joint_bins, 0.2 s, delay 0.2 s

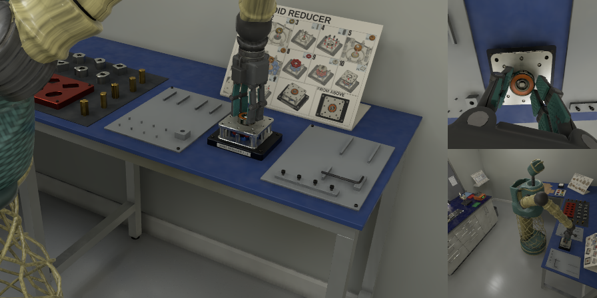R joints 132 25 20 113 -58 -38 52, 680 -227 83, 0 0 -100, -8 -100 0, 45. Torso joints 706. Base. Camera -329 -1062 722, 64 58 -50, 69 -72 5

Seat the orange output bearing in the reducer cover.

128 128 128 129 128 128 128 80 128 128 128 128
